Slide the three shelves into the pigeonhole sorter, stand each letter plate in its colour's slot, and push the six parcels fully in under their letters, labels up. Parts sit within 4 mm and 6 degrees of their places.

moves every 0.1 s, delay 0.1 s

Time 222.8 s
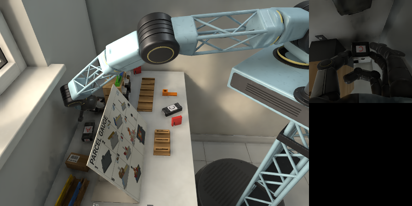C542 R422692462503577564402489518048t500463677i530533680m500535681r470475619e509568397

Rt500509495i500490497
Rt500515494i500488496
Rt500520495i500487496
R501498499t500524495i500486496
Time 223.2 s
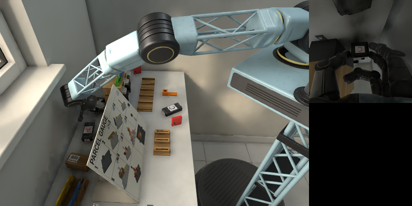C542 R422692462503577564402489518049t500460675i530531678m500532681r470475619e509568397

R501496498501499501500
R502492496501498502500
R502489494501497502500i500494499m500486497
R502487492501497501500i500490499
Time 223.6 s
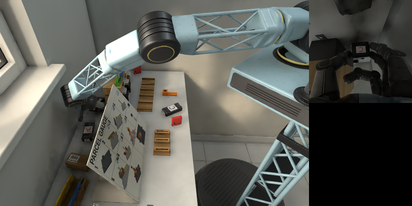C542 R423691461501576564402488517048t500463675i530533679m500535681r470475619e510566395

R501487492501497501500i500485498
R502487493501497501500t500519495i500483496m500483496
R501486493501496502500i500482496
R501486493501497502500
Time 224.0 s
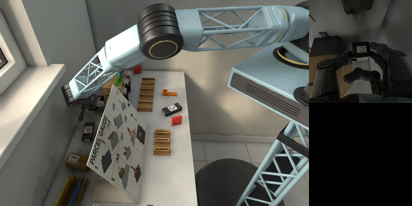C542 R423686458497576565402486512048t500465675i530534680m500536682r470475619e511559389

R501487494501497502500
R500487493502497502500
R501487493502497501500
R501488493501497501500
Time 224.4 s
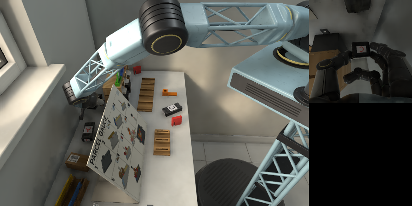C542 R423681456492575566402483507048t500464676i530534680m500536682r470475619e513553384

R501490495501497501500
R501495498
hold
hold
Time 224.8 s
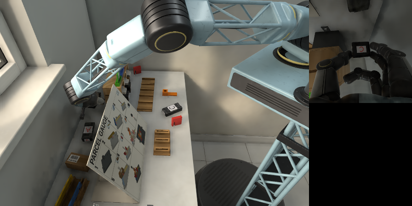C542 R423677454488574567402481503048t500464676i530534680m500536682r470475619e514550380

hold
hold
R501492497500499500500
R502484495500498500500
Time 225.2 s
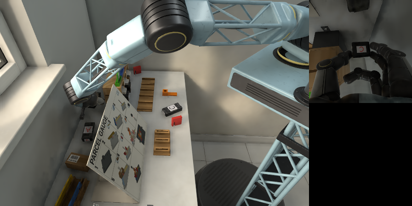C542 R423677454488574567402481503048t500464676i530534680m500536682r470475619e514550380

R503474493500496501500
R504470493500495500500
R502467492500495500500
R501467491500495500500
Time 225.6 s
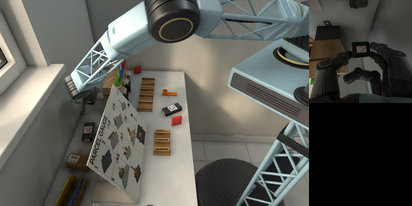C542 R424667451484574566402481497048t500464676i530534680m500536682r470475619e517541377

R501467492500495500500
R504467495500495499500
R508468499500495499500
R513469503500495498500
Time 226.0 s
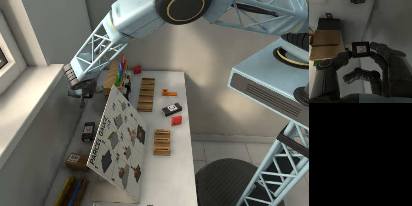C542 R425654448479574564402481490048t500464676i530534680m500536682r470475619e521528375

R516470507499495497500
R518471510499495497500
R518472512498495497500
R517472511498495497500
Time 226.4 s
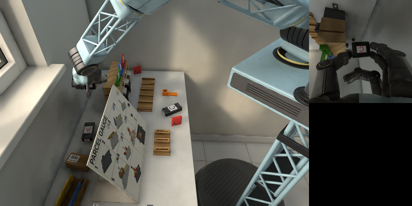C542 R431643451477575561403484483048t500464676i530534680m500536682r470475619e527514376

R516471512499495497500
R517471512499495497500
R517471511499495497500
R517471511498495497500
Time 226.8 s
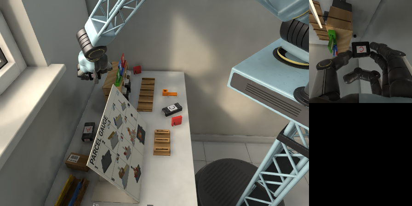C542 R438631455475578558404487476048t500464676i530534680m500536682r470475619e533500382

R521478513499494497500
R526484515499493498500
R530491515499492498500
R530492516499491498500
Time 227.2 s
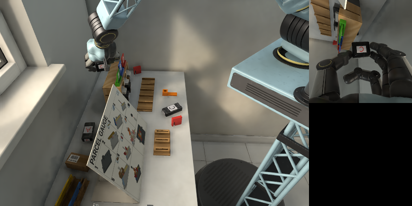C542 R447623460472579554406490467048t500464676i530534680m500536682r470475619e540488388

R530495518499491498500
R530495519499491498500
R530493518499491498500
R531491517499491498500
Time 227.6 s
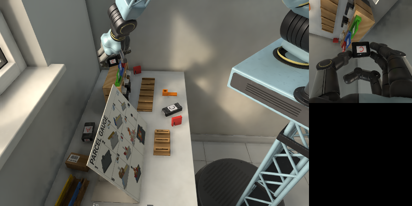C542 R459621467467581549411492455048t500464676i530534680m500536682r470475619e546480392

R530492517499491498500
R529494517498491498500
R529496517498491498500
R530496519499491499500
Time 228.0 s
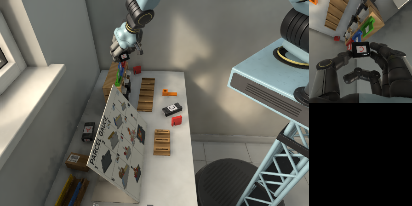C542 R470618474463583543418493444048t500464676i530534680m500536682r470475619e553472399

R529502519500490500500
R526510518501489501500
R523517519502488502500
R522520519502488502500
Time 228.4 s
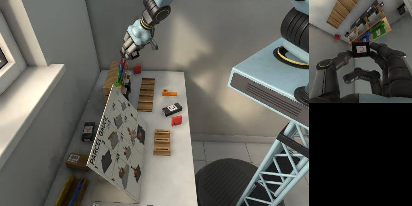C542 R481620481457582537427492432048t500464676i530534680m500536682r470475619e555470402

R522519519502488503500
R522518520502488503500
R522518520503487503500
R522519519503487503500
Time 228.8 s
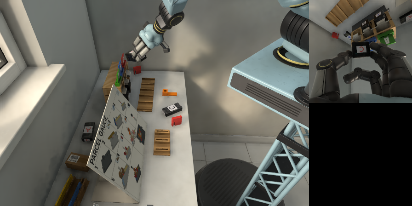C542 R490628489448580531440492420048t500464676i530534680m500536682r470475619e545480399

R522518520502488503500e472531518
R521518521502488503500e473531525
R516521519502488504500
R511526515501488505500
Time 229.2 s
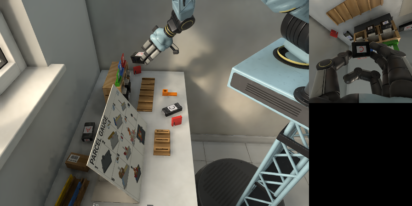C542 R498635497440577524456493411048t500464676i530534680m500536682r470475619e534492405

R507530512500489505500
R505532512500489505500
R503533511500489506500e477547537
R503534511500489506500
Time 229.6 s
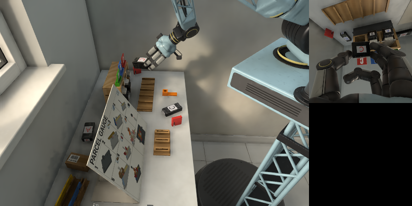C542 R500648501432572514471491405048t500464676i530534680m500536682r470475619e523507419

R502533511500489506500
R502532511500489506500
R500532510500489506500
R496533508500489506500e493545533
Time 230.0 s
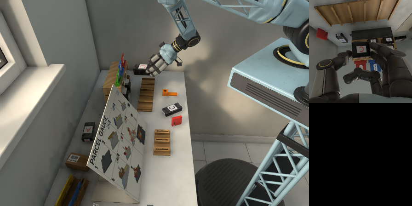C542 R501661505426567503487490401048t500464676i530534680m500536682r470475619e517525434

R492534507499490506500e495545531
R490533507498491505500e497542527
R491526506499493505500
R494519504499495504500
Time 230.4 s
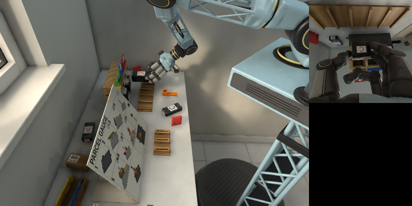C542 R497674508421561492501487401048t500464676i530534680m500536682r470475619e514543446

R497509501
hold
hold
hold
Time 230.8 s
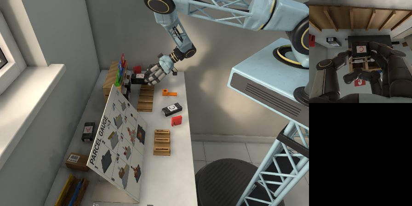C542 R496678509420559489504487401048t500464676i530534680m500536682r470475619e514549451

hold
R498500500
R495501500
R490501500
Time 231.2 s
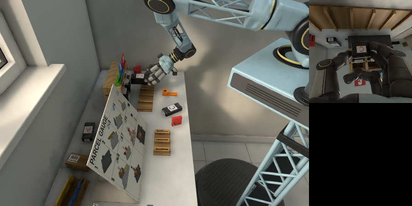C542 R496678509420559489504487401048t500464676i530534680m500536682r470475619e514549451

R488501500
R487500500
R487500500
R486500500
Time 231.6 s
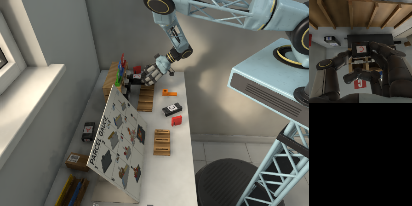C542 R491678509420559489504487401048t500464676i530534680m500536682r470475619e514549449

R487500501
R487500501
R487499501
R486499500
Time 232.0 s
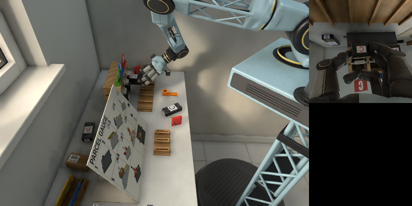C542 R485679509420559489504487401048t500464676i530534680m500536682r470475619e514548448

R486500499
R486500499
R486499500
R487499501
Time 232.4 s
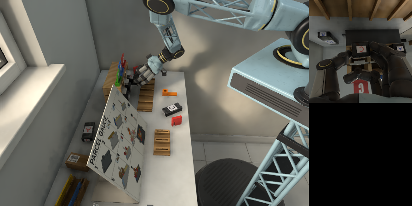C542 R479679509420559489504487401048t500464676i530534680m500536682r470475619e513548447

R488500502
R490500501
R492500501e498504495
Re499502497
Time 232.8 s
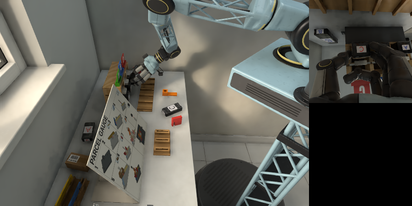C542 R475679509420559489504487401048t500464676i530534680m500536681r470475619e513548446

hold
hold
hold
hold
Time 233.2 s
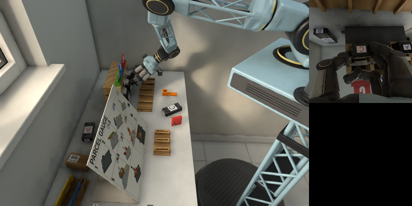C542 R474679509420559489504487401048t500464676i530534680m500536681r470475619e513548445

R500500500t500512497i500497499m500490498
R499500500
R499501500
R498501501i500495499
R499501501
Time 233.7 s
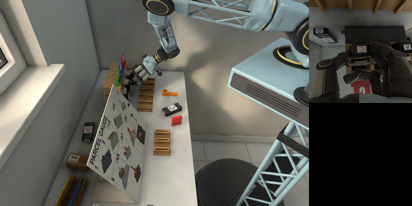C542 R474679509420559489504487401049t500465675i530536680m500537682r470475619e513548445

Rt500506499m500493499
R500501500
hold
hold
Rt500495500i500503500m500499500
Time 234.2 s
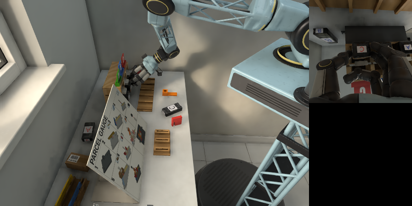C542 R473679510420559489504487401049t500464676i530536680m500537682r470475619e513549446

Rm500499500
Rt500495500i500504500
Rt500495500i500503500
R500500500t500499500
